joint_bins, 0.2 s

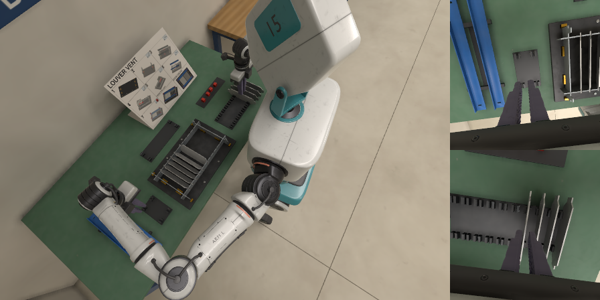R joints 120 64 -120 133 -83 79 72, 327 -254 74, 0 0 -100, -13 -99 0, 13. L joints 120 72 -111 91 -81 98 10, 440 460 154, 0 0 -100, -13 -99 0, 13. Torso joints 362. Base. Camera 53 379 929, 23 -32 -92, -90 -43 -7

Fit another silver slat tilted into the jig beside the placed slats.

128 128 128 128 128 128 128 26 128 128 128 128 128 128 128 26 128 128 128 128
